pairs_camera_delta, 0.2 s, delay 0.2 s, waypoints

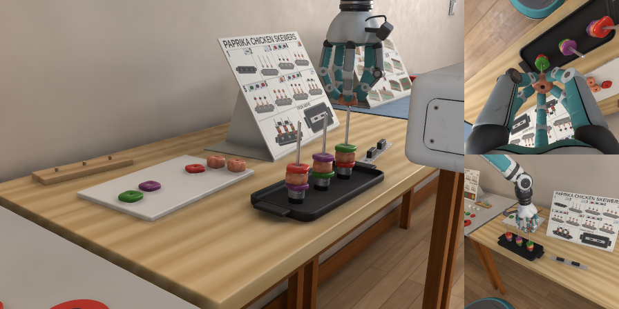R 225 -120 947, -1 96 29, -80 -18 57, 29, tips 0 -22 147, 23 -8 147, 14 19 147, -13 17 147, -19 -6 147. Base. Camera 334, 0 -96 -29

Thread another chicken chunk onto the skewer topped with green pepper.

position x=+0 y=+37 z=+11 grip=-15 thumb thumb_x=+0 thumb_y=+9 thumb_z=-4 index index_x=-9 index_y=+3 index_z=-4 middle middle_x=-6 middle_y=-9 middle_z=-5 ring ring_x=+7 ring_y=-8 ring_z=-5 little little_x=+6 little_y=+0 little_z=-3 | base forward=+0 left=+0 turn_left=+0.0
